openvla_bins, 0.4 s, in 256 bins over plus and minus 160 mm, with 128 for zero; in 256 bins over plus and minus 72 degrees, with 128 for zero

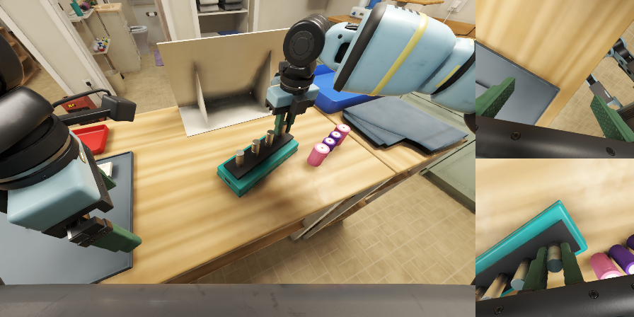R 127 -84 452, 0 63 77, 94 -27 22, 19. L -185 78 241, 0 64 77, 66 58 -47, 110. Base. Head 0 51. Camera 383, 0 -63 -77

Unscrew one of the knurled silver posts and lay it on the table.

128 128 128 128 128 128 68 128 128 128 128 128 128 255 128 128 128 128 128
